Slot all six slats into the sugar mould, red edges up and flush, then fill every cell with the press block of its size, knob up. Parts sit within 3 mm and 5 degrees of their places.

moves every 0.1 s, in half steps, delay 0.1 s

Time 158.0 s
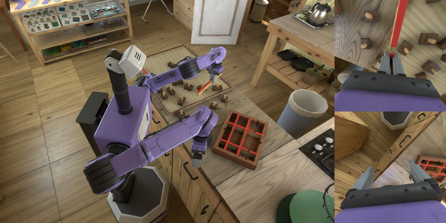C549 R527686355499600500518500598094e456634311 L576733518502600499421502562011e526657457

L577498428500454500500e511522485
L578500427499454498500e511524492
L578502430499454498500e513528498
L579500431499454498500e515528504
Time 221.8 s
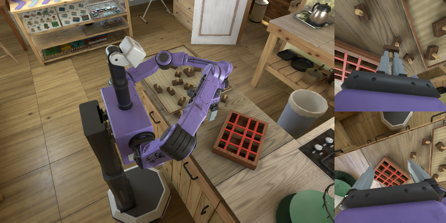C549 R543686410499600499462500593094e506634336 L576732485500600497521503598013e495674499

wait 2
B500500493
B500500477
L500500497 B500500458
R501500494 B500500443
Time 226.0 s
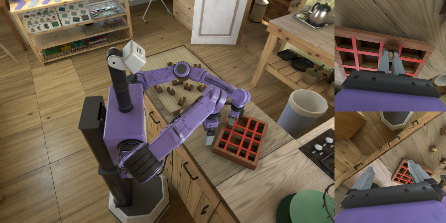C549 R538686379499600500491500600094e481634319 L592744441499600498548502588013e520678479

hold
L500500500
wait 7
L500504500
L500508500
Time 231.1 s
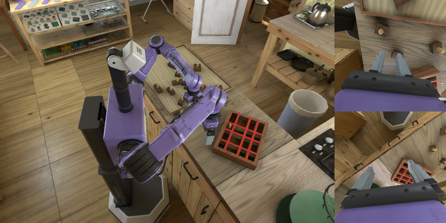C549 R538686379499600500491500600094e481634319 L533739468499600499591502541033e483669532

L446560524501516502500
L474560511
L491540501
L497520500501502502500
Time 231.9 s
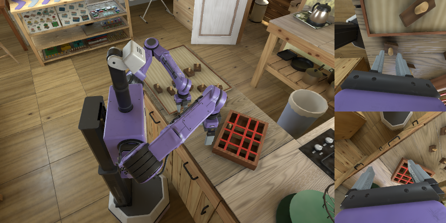C549 R538686379499600500491500600094e481634319 L522751474498600500596502529033e476677539

hold
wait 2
L500500500
hold
L501504502
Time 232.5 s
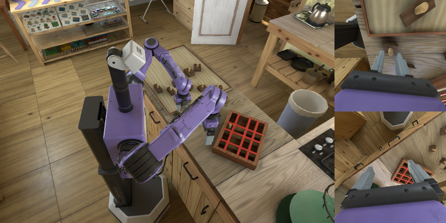C549 R538686379499600500491500600094e481634319 L522751474498600500596502529033e476677539

L501508502
L500516503
L500522503
L500526503
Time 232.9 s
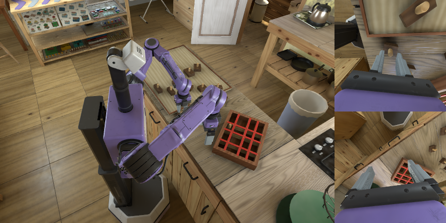C549 R538686379499600500491500600094e481634319 L522752474498600500596502529033e476677539

L500526503
L501522504
L498516504
L500510503
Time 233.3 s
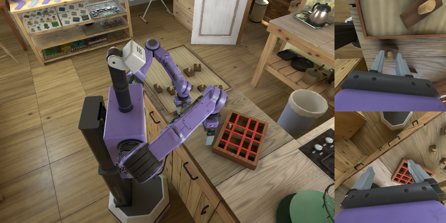C549 R538686379499600500491500600094e481634319 L522757475498600500596502529033e477679539

hold
hold
hold
L500498500500500500494
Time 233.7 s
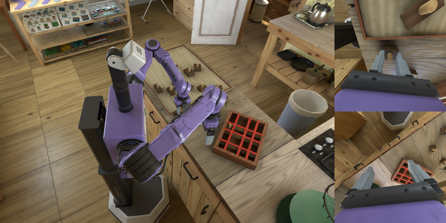C549 R538686379499600500491500600094e481634319 L522757475498600500596502529033e477679539

hold
L500500500500500500494
hold
L500500500500500500494
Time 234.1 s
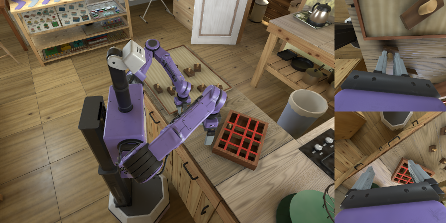C549 R538686379499600500491500600094e481634319 L522757475498600500596502529021e477679539

hold
L500500500500500500495
hold
L500500500500500500495
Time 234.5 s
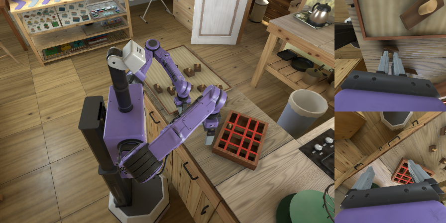C549 R538686379499600500491500600094e481634319 L522757475498600500596502529013e477679539

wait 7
L499476498
L500448500
L501410502e477480502
L504390499500498500500e479470498
L516388484500494500500e500452483
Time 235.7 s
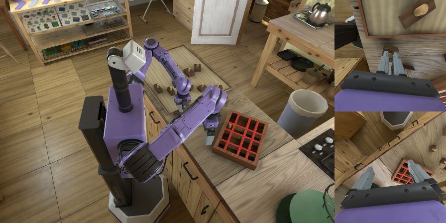C549 R538686379499600500491500600094e481634319 L522750475498600499596502529013e474677539

L533402464501486502500e528436467
L554438434501478502500
L573470413500470500500
L581492400500466500500
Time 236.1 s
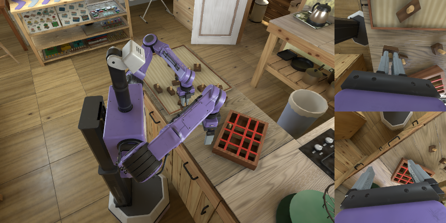C549 R538686380499600500491500600094e481634319 L526733470498600500593502536013e478668534

L585500398499464498500e595460403
L583502399497464500500
L584504401496464498500
L584504401498464497500
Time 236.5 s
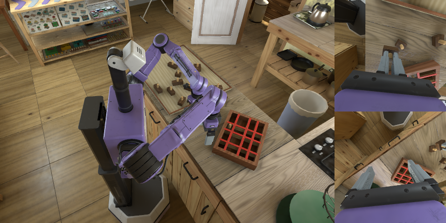C549 R538686379499600500491500600094e481634319 L540732453497600500584503554013e494659517

L586502400499464498500e567496391
L586500400499464498500e562506387
L587500398499464498500e557516383
L587500398500464497500e549522379
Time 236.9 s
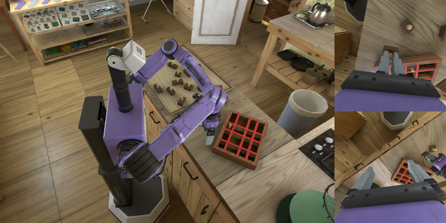C549 R538686379499600500491500600094e481634319 L554732435497600499571503571013e506657498

L587502401500464497500e544532375
L585514405499464498500e538546377
L576530414498468497500e532558386
L551544441498478497500
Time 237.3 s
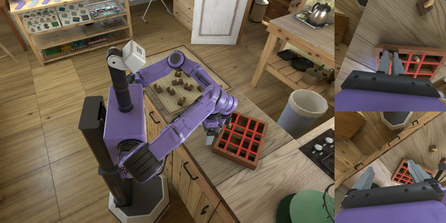C549 R538686379499600500491500600094e481634319 L568733418497600499554502584013e514662476

L525550470
L508538494
hold
hold
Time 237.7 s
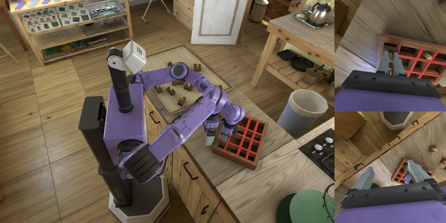C549 R538686379499600500491500600094e481634319 L575740409498600498546503589013e517670466

hold
hold
hold
hold
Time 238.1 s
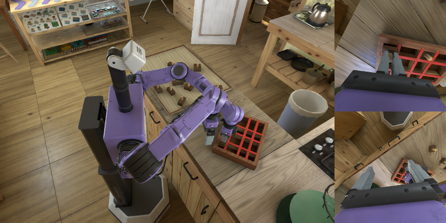C549 R538686379499600500491500600094e481634319 L575741410499600498546503589013e517670466

hold
hold
hold
L499502498
L499504498
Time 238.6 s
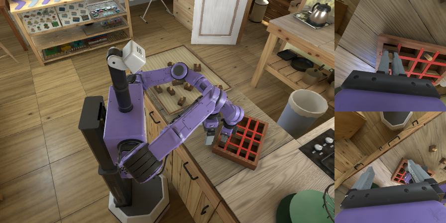C549 R538686379499600500491500600094e481634319 L575741410499600498546503589013e517670466

L497506500
L497508500
L497510500
L499510498
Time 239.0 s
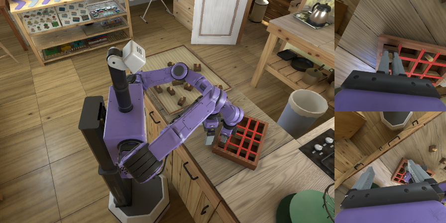C549 R538686379499600500491500600094e481634319 L574742410499600498546503589013e517670466

L499510498
L499510498
L499508498
L500506500
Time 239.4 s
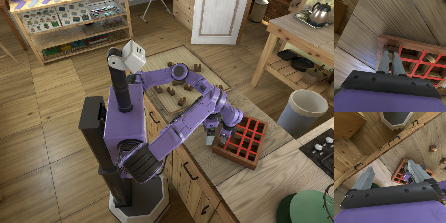C549 R538686379499600500491500600094e481634319 L574744409499600498546503589013e518671466

hold
L500502500
hold
hold
hold
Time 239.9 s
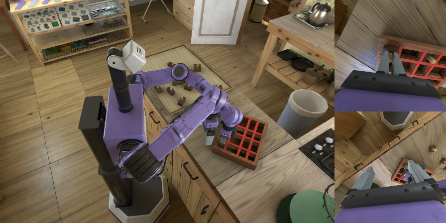C549 R538686379499600500491500600094e481634319 L574745409499600498546502589013e518671466

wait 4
L500502500
L499506498
L499512498
L499518498
L499522498
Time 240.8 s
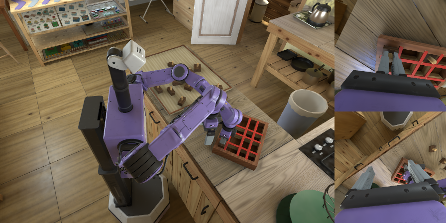C549 R538686379499600500491500600094e481634319 L574745409499600498546502589013e518671466

L499522498
L499522498
L499522498
L499520498
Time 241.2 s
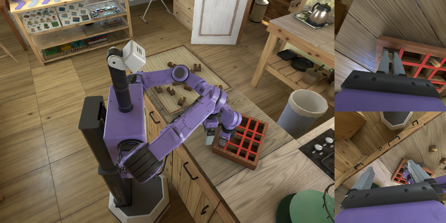C549 R538686379499600500491500600094e481634319 L574750409499600498546502589013e518673465

L497514500
hold
L499502498
hold
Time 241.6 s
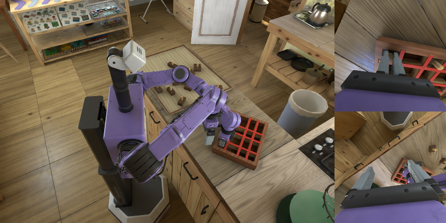C549 R538686379499600500491500600094e481634319 L574752409499600498546502589013e519674465

L499500498
hold
L499500498500500500520
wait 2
L500500500
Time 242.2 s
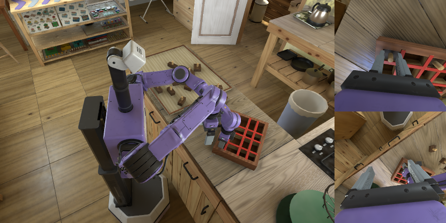C549 R538686379499600500491500600094e481634319 L574752409499600498546502589033e519674465

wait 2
L500476500
L497452502e494480509
L485432523e488460535
L470432551
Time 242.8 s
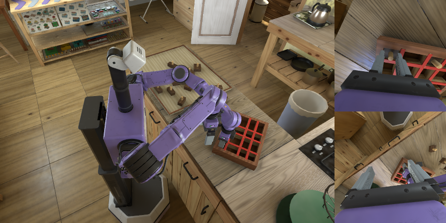C549 R538686379499600500491500600094e481634319 L574749409499600498546502589033e518672465

L455450581
L446472600
L437492611501498502500e462456613
L435498615
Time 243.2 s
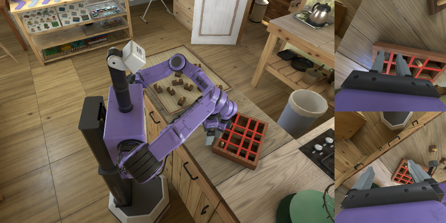C549 R538686379499600500491500600094e481634319 L568740420500600498546502589033e514663479

L435500615
L435500615
L434500614e438488606
L435500615e432496605
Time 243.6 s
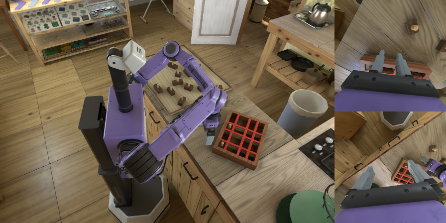C549 R538686379499600500491500600094e481634319 L557739440500600498545502589033e506657498

L436502617501498502500e427506604
L437502619
L438504616
L436504614
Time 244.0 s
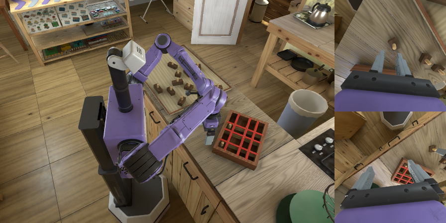C549 R538686379499600500491500600094e481634319 L546739460500600498545502589033e493657516

L435502612e403538588
L432500612e397552586
L434500611501498502500e390568581
L434502611e389586572
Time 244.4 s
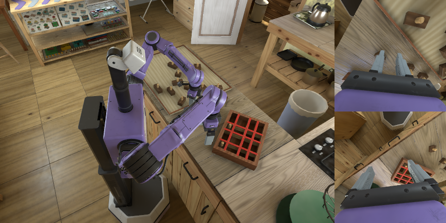C549 R538686379499600500491500600094e481634319 L536739479500600498544502590033e477663532

L437514604e394622565
L442526595e408648551
L460542565
L480548537
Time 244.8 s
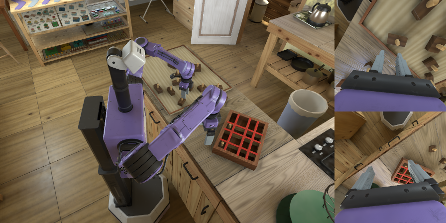C549 R538686379499600500491500600094e481634319 L525741497500600497544503590033e458682544

L493538510
hold
hold
hold
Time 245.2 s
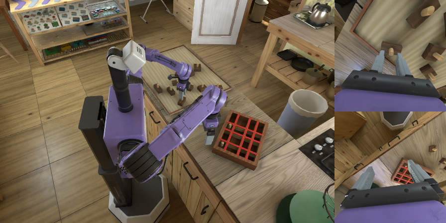C549 R538686379499600500491500600094e481634319 L522747501499600498544502590033e454691546

hold
hold
hold
hold
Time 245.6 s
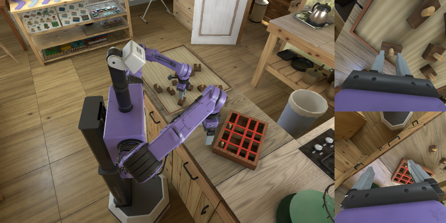C549 R538686379499600500491500600094e481634319 L522748502499600498544502590033e454691546

hold
hold
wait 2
L501504502
L500510503
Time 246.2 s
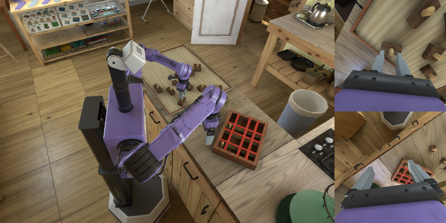C549 R538686379499600500491500600094e481634319 L522748502499600498544502590033e454691546

L499518506
L500524507
L500526507
L500526507
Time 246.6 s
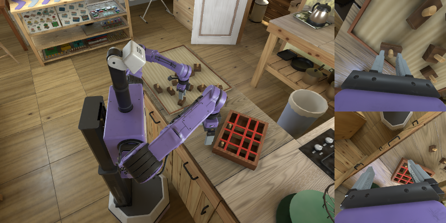C549 R538686379499600500491500600094e481634319 L522750502499600498544502590033e454692546

L498522504
L498516501
L500510500
L500504500
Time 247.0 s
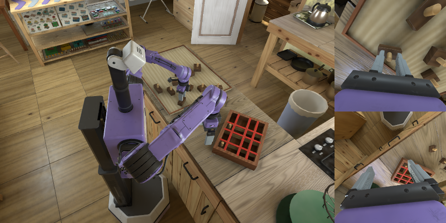C549 R538686379499600500491500600094e481634319 L522754503499600498544502590033e453693546

hold
hold
L500500500500500500494
hold
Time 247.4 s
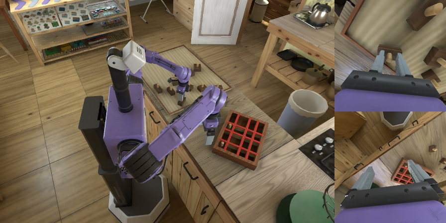C549 R538686379499600500491500600094e481634319 L522755503499600498544502590033e453693546

L500500500500500500494
hold
L500498500500500500494
hold
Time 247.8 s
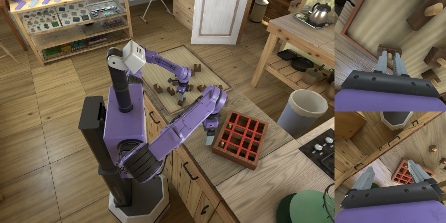C549 R538686379499600500491500600094e481634319 L522755503499600498544502590021e453693546

L500500500500500500495
hold
hold
hold
L500500500500500500495
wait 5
L500476500
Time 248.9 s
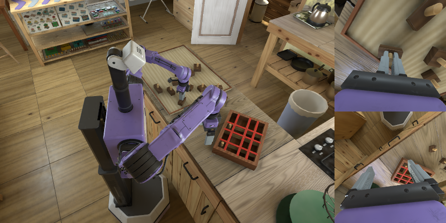C549 R538686379499600500491500600094e481634319 L522755503499600498544502590014e453693546

L500448500
L500410500
L503392493
L521398470e537434491
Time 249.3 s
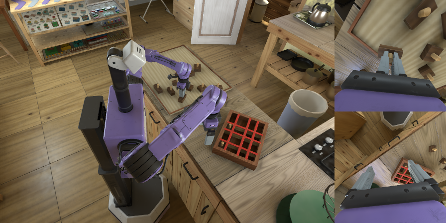C549 R538686379499600500491500600094e481634319 L522745503500600498544502590014e453693546

L544422444e567396477
L567456418e595384462
L579482404e605386445
L582496398
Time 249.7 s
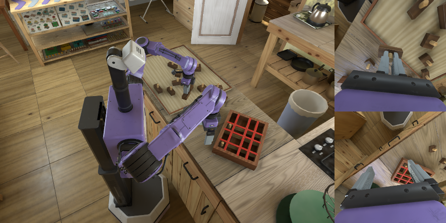C549 R538686379499600500491500600094e481634319 L530732494498600499543502590014e462678543

L581500396
L579498394498502497500
L581498393
L581500390e599474412
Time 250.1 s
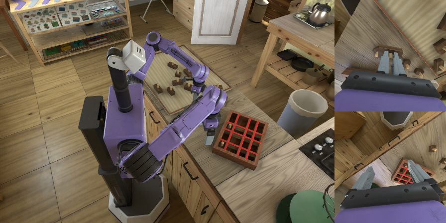C549 R538686379499600500491500600094e481634319 L543732476498600499544502590014e481663530

L583502389e596486407
L584502391e591498403
L585502392e582504398
L583500396499502498500e575512395
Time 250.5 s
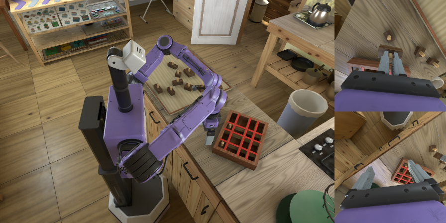C549 R538686379499600500491500600094e481634319 L558732457498600499544502590014e498659514

L581498396e568518392
L579498397e561524390
L579500397e556532386
L578512400e550546384
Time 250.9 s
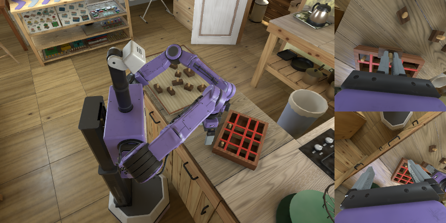C549 R538686379499600500491500600094e481634319 L571732439498600498545502589014e510661495

L573524409
L552542438
L530548469
L513538494
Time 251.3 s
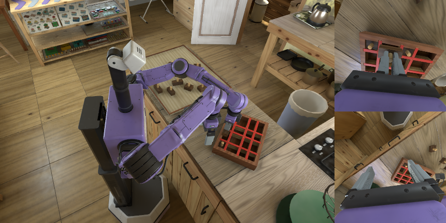C549 R538686379499600500491500600094e481634319 L582737425498600498545502589014e518670475

hold
hold
hold
L500500500
